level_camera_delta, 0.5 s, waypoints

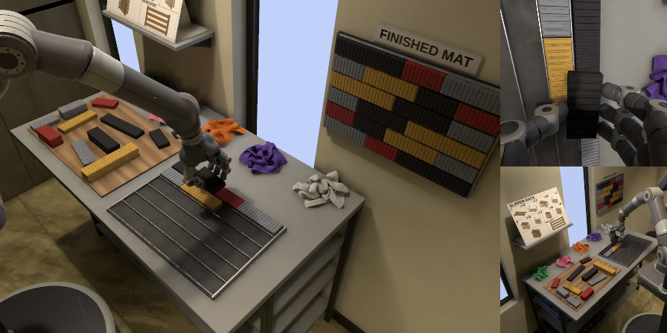R -120 855 915, 18 97 17, 70 -25 67, 39, tips 0 -32 175, 30 30 178, 0 30 177, -30 30 178. Base. Camera 955, 0 66 75, 100 -1 0

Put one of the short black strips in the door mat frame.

R558525421504492495486t500523492i500488497m500488497r500486496 B500500500
